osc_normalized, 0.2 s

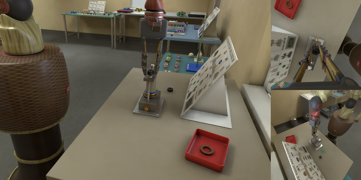R 579 -187 994, 0 0 -100, -100 -6 0, 27. Base. Camera 495 -913 1263, 4 89 -44, 100 -3 3

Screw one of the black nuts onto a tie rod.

[0.000, 0.004, 0.001, -0.001, 0.001, -0.718, 0.71, 0.000, 0.000, 0.000]
